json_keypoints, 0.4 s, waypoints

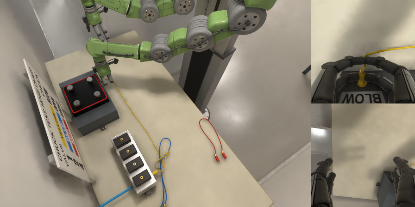R 377 -417 186, 0 0 -100, 0 100 0, 126, tips 18 -74 147, 18 74 147, -18 74 147, -18 -74 147. L 478 -231 35, 0 0 -100, 22 98 0, 0, tips 19 9 131, 18 -4 131, -18 -13 130, -18 10 129. Base. Camera 700 440 895, -34 -38 -86, -76 65 1
{"right": {"points": [377.5, -416.9, 306.1, 377.4, -489.7, 186.0, 377.4, -343.6, 186.2], "thumb": [18.4, -73.8, 146.7], "index": [18.4, 73.6, 146.7], "middle": [-18.4, 73.6, 146.7], "ring": [-18.4, -73.6, 146.7]}, "left": {"points": [477.8, -231.4, 155.4, 480.1, -221.3, 35.5, 475.8, -240.8, 35.4], "thumb": [18.9, 8.7, 131.2], "index": [18.4, -4.3, 131.3], "middle": [-18.4, -12.8, 130.1], "ring": [-18.4, 9.7, 128.7]}, "base": [0.0, 0.0, 0.000]}

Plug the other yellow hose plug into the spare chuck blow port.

{"right": {"points": [377.6, -416.6, 306.0, 377.6, -489.6, 186.0, 377.7, -343.5, 186.0]}, "left": {"points": [475.6, -229.5, 155.6, 477.9, -219.5, 35.6, 473.6, -239.0, 35.6], "thumb": [18.7, -6.3, 121.0], "index": [18.4, 17.8, 114.2], "middle": [-18.4, 8.2, 116.8], "ring": [-18.4, -7.8, 117.7]}, "base": [0.0, -0.1, 0.000]}
